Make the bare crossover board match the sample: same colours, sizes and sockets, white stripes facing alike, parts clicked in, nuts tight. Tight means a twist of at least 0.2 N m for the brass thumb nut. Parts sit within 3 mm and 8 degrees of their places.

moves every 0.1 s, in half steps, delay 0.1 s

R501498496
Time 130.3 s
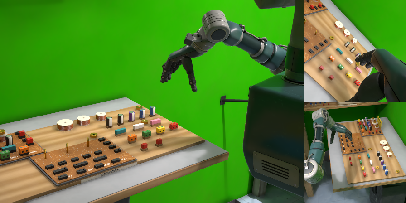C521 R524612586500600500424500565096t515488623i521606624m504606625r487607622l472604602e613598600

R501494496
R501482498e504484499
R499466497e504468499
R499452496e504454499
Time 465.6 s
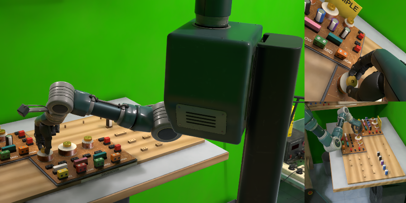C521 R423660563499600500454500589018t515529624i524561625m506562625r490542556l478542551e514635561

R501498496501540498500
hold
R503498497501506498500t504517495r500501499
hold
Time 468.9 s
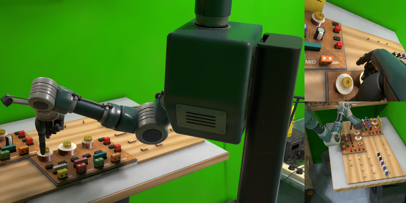C521 R424656563500600500493500600058t515496625i515595625m506544575r490540566l479539559e504633554

R501506498t500510488i501489484
R501508496t500511485i501489487
R503508497t501511488i501491492
R503508497t500506493i500497498
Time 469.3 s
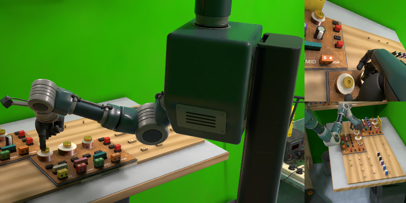C521 R424657563500600500494500600034t516512613i516578610m506544575r490540566l479539559e504633554

R501510498i500497499
R501514498t500503499i500499500
R501516498i500497499m500500499
R501518498t500501500i500499500
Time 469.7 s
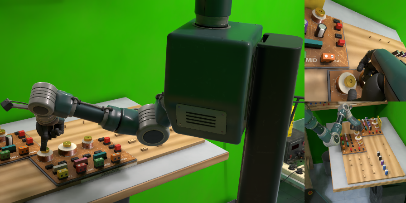C521 R424660563500600500494500600025t516519606i516573607m506544575r490540566l479539559e505634553

R501520498t500501500i500498500
R501520498t501505499i501495499m500500498r500500498l500501498
R501514498t500499500i500499500m500500501r500500501l500500501
R501506498t501500500i500502500m500500501r500500501
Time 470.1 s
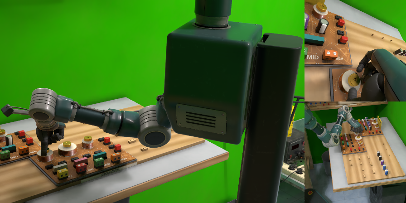C521 R424664563500600500494500600021t516521606i517570607m506544573r490540566l478539559e506635553

Rt500499501r500500501
hold
hold
R503498497500498500500t500505500i500495501
hold
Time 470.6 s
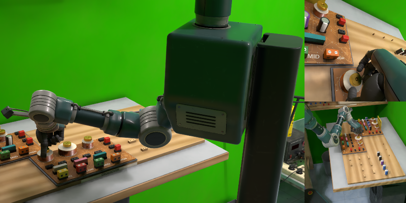C521 R424665563500600500493500600021t517522607i517572607m506544574r490540566l478539560e506635552

R503498497500498500500
R501498498500498500500t501502500i501495500
R501498498500496500500i501494500
R501498498500494500500t501502500
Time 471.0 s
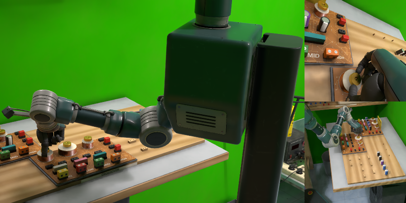C521 R424665563500600500492500600014t517526607i517567608m506544574r490540566l478539560e507635553

R501500496t500501499i500497498
R501500496502496501500t500509496i501491495m500500498r500500498l501501498
R499500496502494501500t501515493i503485491m500500497r500500497
R499498496500490500500t501517492i503483490m500500497r500500497l501500497
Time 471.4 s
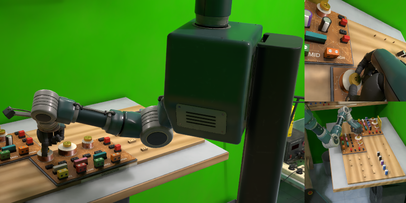C521 R424665563500600500489500599011t517527606i518564608m506544574r490540566l478539560e507635553

R501498496500492500500t501514495i503485493m500500497r500500497l501500497
R501498498500494500500t501514494i503484492m500500497r500500497
R501498498t501512495i503485493m500500497r500500497l500500498
Rt500509497i502488495m500500497r500500497l500500498
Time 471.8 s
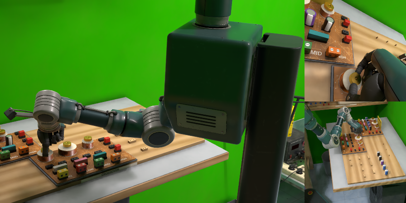C521 R424665563500600500484500599010t518529606i518564608m506544570r490540562l479540556e508635554

Rm500500497l500500498
Rt500509496m500500497r500501497l500501498
Rt500507497i502491496r500500498
R501498496500504500500t500502499i500497499m500500501r500500501l500500501
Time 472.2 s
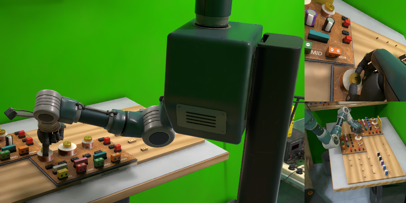C521 R424665563500600500483500599010t518529607i517564608m506544566r490540559l479540553e508635555

R499496496500506500500t500499500i500501500m500500502
R499496496502508501500t500498500
R501498498502510501500t500497500i500501499
R501498498500510500500i500502499
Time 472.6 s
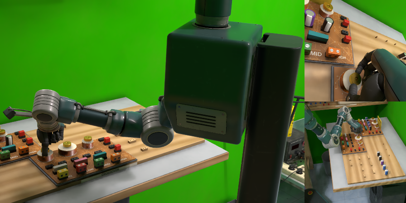C521 R424664562500600500487500599012t517528607i517566609m506544567r490540560l478540554e507635554

R501498498500510500500t499495500i499506499m500500501r500500501l500500501
Rt499495500i499507499m500500504r500500502l500500502
Ri499505500m500500505l500500503
Ri500501500m500500505r500500502
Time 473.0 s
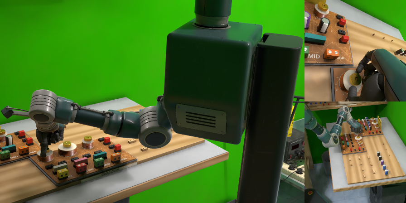C521 R424664562500600500493500600020t517523607i517571608m506544568r490540561l478540555e506635552

Rr500500502
Rt500503500i500497500m500500502r500500504l501499503
R503500497t501505500i501495500
R503502497500498500500i501495500
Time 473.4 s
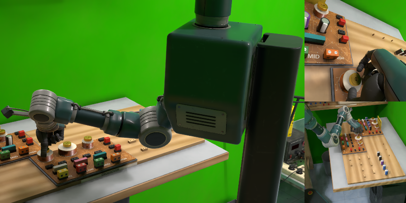C521 R424664562500600500493500600021t516521607i517572608m506544573r490540564l478540558e506635552

Ri501495500e499498510
R501500498500498500500t500502500i500495500
R500498500500496500500i500495500
Rt500502500i500497500
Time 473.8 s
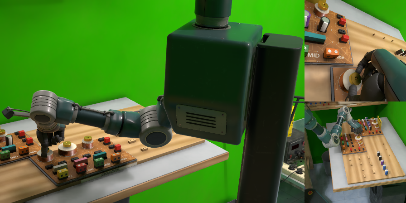C521 R424665563500600500492500600014t517526607i518566608m506543574r490540566l479539560e506635554

R501498496500496500500t500501499i501497499l500500499
R502500494500494500500t501509496i502491495m500500498r500501498l500500498
R501500496500492500500t501515493i503484491m500500497r500500497l500500497
R501498496500492500500t501517493i503483490m500500497l501500497
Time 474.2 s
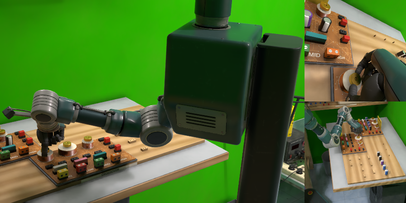C521 R424665563500600500489500599011t517527606i518565608m506543574r490540565l479539559e507635554

R501498496500492500500t502517493i504481490m500500497r500500497
R501498498500494500500m500500497r500500497l501501497
Rm500500497
Rt501517492m500500497r499500497l500500498
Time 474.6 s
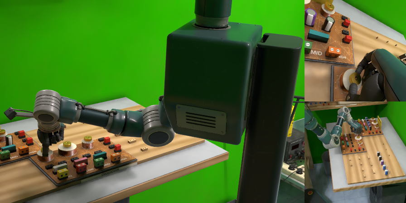C521 R424665563500600500483500599010t518529606i517564608m506544569r491540562l479539556e508635555

R501498496502500501500m500500497l500500498
Rm500500497r500501497l500500498
Rt501513494i503485492
R499498497500504500500t500504499i501494498m500500501r500500501l500500501
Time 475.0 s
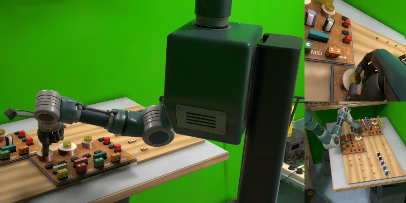C521 R424665563500600500483500599010t518529606i517564608m506544566r490540559l479540553e508635555

R499496496500508500500t500499500i500501500m500500502
R499496496502510501500t500498500
R501498496502510501500t500498500i500502500
R501498498500508500500t500497499i500501499
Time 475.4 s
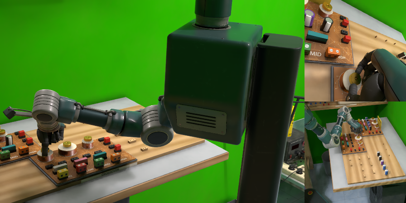C521 R424664562500600500487500599012t518528607i517566609m506544567r490540559l479540554e507635554

R501498498500508500500t499494500i499506499m500500501r500500501l501500501
Ri499507498m500500504r500500503l500500502
Ri499505499m500500505r500500504l500500503
R503500499500502500500i500501500m500500505r500500504l500500503
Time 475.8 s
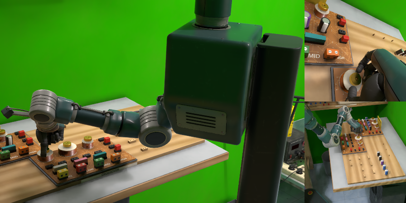C521 R424664562500600500493500600020t517522606i517571608m506543568r490540561l479540555e506635553

Rm500500504r500500502
Rr500500502l500500502
Rt500503500i500497500r500500502l500500502
R501500498500498500500t501505500i501495500
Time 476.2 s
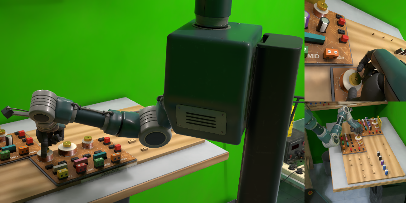C521 R424664562500600500494500600022t517521607i517572608m506543574r490540565l478539558e506635553

Ri501495500
R501500498500498500500i501495500
R501500498500498500500t500502500i500495500
R501500498500496500500i500495500
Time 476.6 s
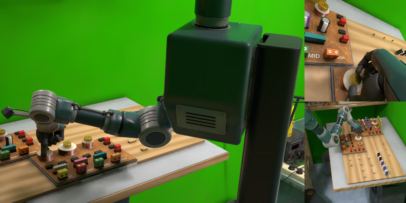C521 R424665562500600500492500600014t518526607i518567608m506543574r490540566l478539559e506635553

R503498499500494500500t500502500i500500499
Rt500502498i501497498
R501498496502496501500t500509496i502490495m500500497r500500497l501500498
R501498496502494501500t501515493i503484492
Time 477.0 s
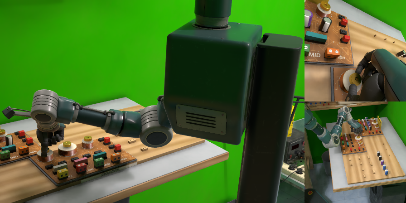C521 R424665563500600500489500599012t518527606i518565607m506543574r490540566l478539559e507635554

R501498496500490500500t501516493i503483491m500500497r500500497l501500497
R501498496500492500500t501517493i503481491m500500497r500500497
R503500497500494500500m500500497r500500497l500500498
R501500496t501516493i503483491m500500497r500500497l500500498
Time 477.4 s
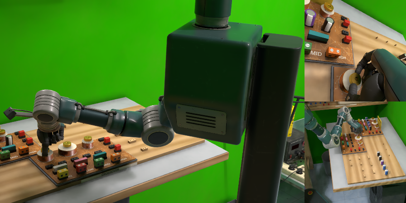C521 R424664563500600500484500599010t518528606i521564608m506543570r490540562l479540556e508635555

Rt503518491i499482489m500500497r500500497l500500498
Rm500500497l500501498
Ri497482489m500500497r500501497l500501498
Rt504513494i503485492r500501498
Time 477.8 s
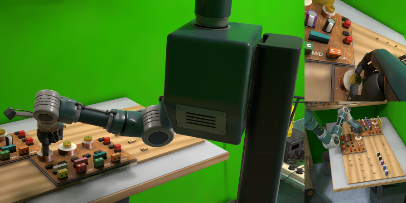C521 R424664562500600500483500599010t516529607i517565608m506544566r490540559l479540554e508635555

R503500497500504500500t500505498i502494498m500500501r500500501l500499500
R503498497500508500500t498499500i502500500m500500502l500499501
R501500496500510500500t497498500i501501500
R503500499500510500500t498497500i501501499
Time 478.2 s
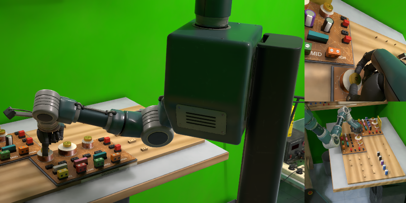C521 R424664562500600500486500599011t516528607i519566609m506543566r491540559l478540554e508635554

R503498499500510500500t499497500i501502500
R501498498502510501500t499495500i500506500m500500501r500500501l500500501
Rt500495500i498507500m500500504r500500503l500500502
Rt501497499i497505499m500500506r500500504
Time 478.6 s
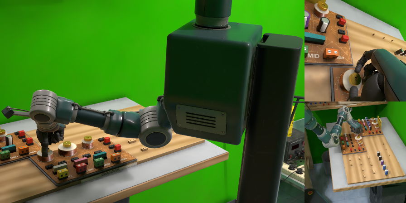C521 R424664562500600501493499600018t514524607i520570609m506543567r491540560l478540554e506635553

R501498498500500500500i498501499r500500504
Rt502500500m500500503r499501503l500500502
Rt502503500i500497500m500500502r499500503l501499504
Rt502505500i500495500r500500502
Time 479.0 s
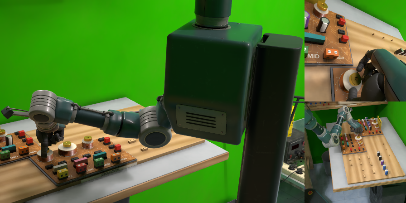C521 R424664562500600500493500600021t516521606i517572608m506543573r490540565l478539557e506635553

R501500498500498500500i500495500
Rt500503500i500495500
R503500499500496500500i500495500
R503500499500496500500t500501500i501495500
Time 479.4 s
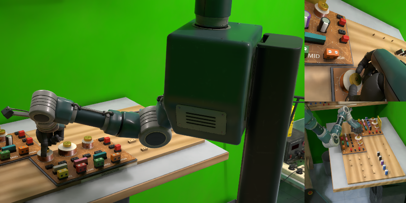C521 R424665563500600500492500600013t517526606i517566608m506543574r490540566l479539560e506635553

R503500499500496500500t500502500i500499500
R503498497500496500500t500505498i501495497m500500499r500500499l500501499
R501498496500494500500t501512495i502488494m500500497r500500497l500500498
R501500496500492500500t501517492i503483490l501500497
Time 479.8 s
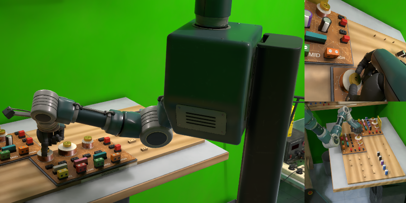C521 R424664563500600500489500599011t518528606i518565607m506543573r490540566l479539559e507635554

R501498498500492500500t501516493m500500497r500500497l501500497
R501498498500492500500t502518492i504482490m500500497r500500497
R501498498502494501500m500500497r500500497l500500497
Rm500500497r500500497
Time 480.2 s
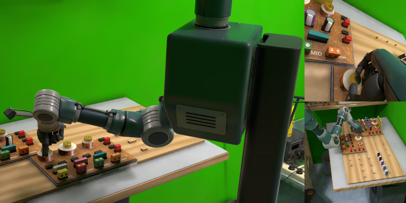C521 R424664563500600500484500599010t518529606i517564607m506543569r490540562l479539556e508635555

Rt501517492i504481490m500500497r500500497l500500498
Rm500500497r500501497l500501498
hold
Rt501514494i503486493m500500498
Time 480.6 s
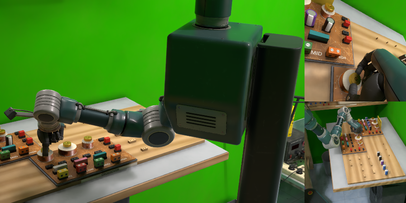C521 R424664563500600501483499599010t518529606i518564608m506543566r491540558l479540553e508635555

R501498498500504500500t500505498i501495498m500500501r500499501l500500501
R501498496500506500500t500499500i500501500l500499501
R501498496500508500500t500498500
R501498498500510500500t500497501i500502500
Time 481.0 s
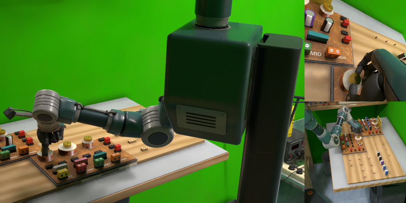C521 R424664562500600500486500599011t518528607i518565608m506543566r491540559l479539553e508635554

R501498498500510500500t500497500i500502499
R501498496500510500500t499495499i499506499m500500501r500500501l500500501
Rt499495500i499506500m500500504r500500503l500500502
Rt499497500m500500506l500501504
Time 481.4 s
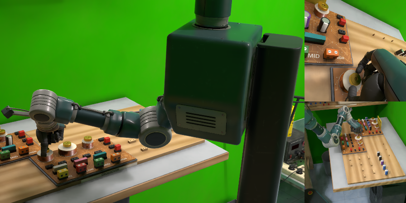C521 R424664562500600500493500600018t517523606i517569608m506543567r491540559l478539554e506635553

Ri500502500m500500506l500500503
Rr500500502l501500504
Rt500503500i500497500m500500502r499501504
R501500498t501505500i501495500
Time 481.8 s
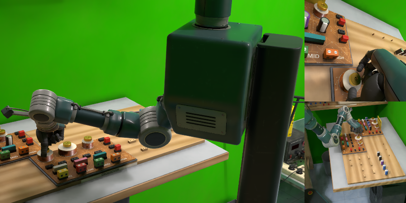C521 R424664562500600500493500600022t516521607i517573608m506543573r491540563l479539558e506635552

R500502500500498500500l500500501
Ri501495500r500500501
R503500499500498500500t500502500i500495500
R503498497500496500500i500495500
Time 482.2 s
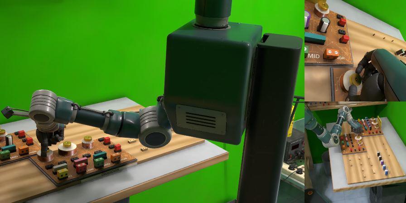C521 R424665563500600500492500600014t517526607i518566608m506543574r490540566l479539560e506635553

R501500498502494501500t499499500i500495500
R501500498t500502498i501497498
R501500496500496500500t501510496i502491495m500500498r500500498l500500498
R502498494500492500500t502517492i503486491m500500497r500500497l501500497
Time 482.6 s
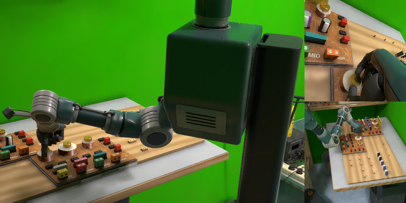C521 R424665563500600501489499599012t517526606i518563608m506543574r490540566l479539560e507635553

R501498496500490500500t501517493i503484491m500500497
R501498496500492500500t501518492i503482490m500500497r500500497l501501497
R501498496500494500500m500500497r500500497
Rm500500497l500500498
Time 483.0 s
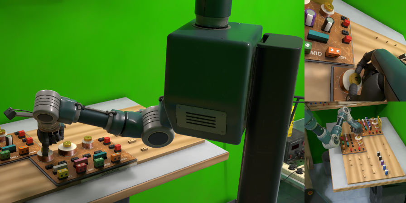C521 R424665563500600500484500599010t517528606i521564608m506543570r490540562l479540556e508636554

Rt503517491m500500497r500500497l500500498
hold
Ri498481489m500500497r500501497l500501498
R499498497t503513495i498484492
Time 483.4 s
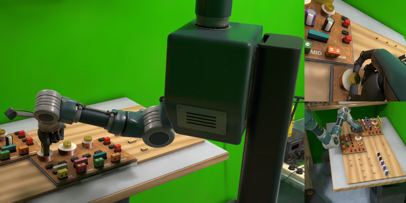C521 R424665563500600500483500599009t516529607i523564608m506543567r490540559l479540554e508636555

R499498497500504500500t501504498i499495498m500500501r500500501l501500500e494494504
R501498496500508500500t500499500i501500500l500499501
R499498496500510500500t500498500i501501500
R499498496500510500500t500497500i501502500
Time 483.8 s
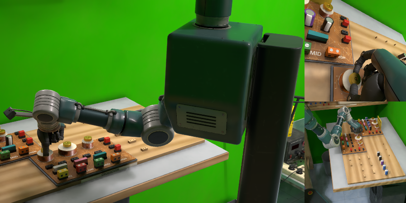C521 R424664562500600500486500599010t516529607i523565609m506543567r490540559l479540554e508635555

R501498498500510500500t500497499i501502499
R503498499500510500500t500494500i500506499m500500502r500500502l501500502
Ri496507499m500500504r500500503l501499502
R501498496m500500505r500500504l501499503
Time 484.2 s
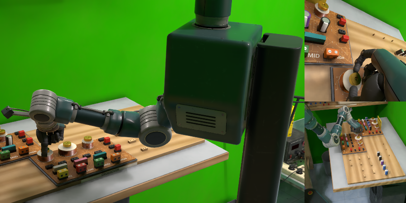C521 R424664562500600500493500600018t516523607i524569608m506543568r490540560l479539555e506635553

Ri495502500m500500505r500501503l500500502
Rt501500499r500500502l500500502
R501500498t501503499i497497500r500500503l500500503
Rt501505500i499495500
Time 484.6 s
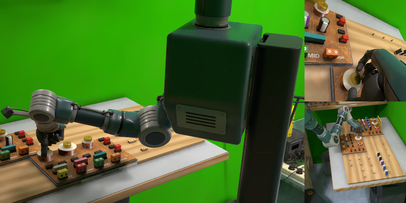C521 R424664562500600500493500600022t516521606i518573608m506543574r491540564l479539558e506635553

R500502500i500495500
R500500500500498500500i500495500
R501500498500496500500t500502500i500495500
R501500498502496501500i500495500
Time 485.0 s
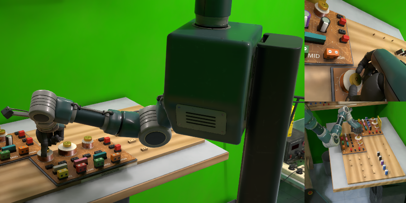C521 R424665563500600500492500600014t517526607i517567608m506543574r490540566l479539560e506635553

R501500498502496501500t501503500i501495500
R501500498500496500500t500502498i500497498
R501500496500494500500t501509496i502491495m500500498r500500497l500501498
R503500497500492500500t501516493i503485491m500500497l501500497
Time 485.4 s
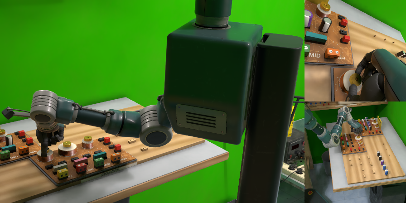C521 R424665563500600500489500599012t517527606i518564608m506543574r490540566l479539560e507635554

R501498498500492500500t502517493i504484491m500500497l501500497
R501498498500492500500t502518492i504482490m500500497r500500497l501500497
R501498498i502481490m500500497
Rt503518492m500500497r499500497l500500498
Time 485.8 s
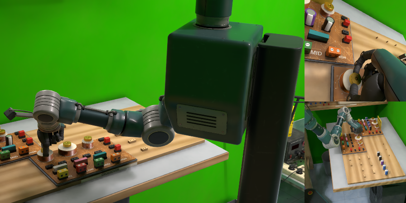C521 R424665563500600500483500599010t517529606i519563608m506543570r491540562l479539556e508635555

R503496499m500500497r499500497l500500498
hold
Rm500500497r500501497l500501498
Rt502514494i503485492
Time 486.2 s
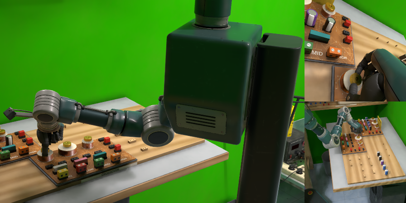C521 R424665563500600500483500599009t517529606i518563608m506543567r490540559l479539554e508635555

R501496496502502501500t500505498i501495498m500500501r500500501l501500500
R499496496502506501500t500499500i500501500l500499501
R499496496500510500500t500498500
R499498496500510500500t500498500i500501500
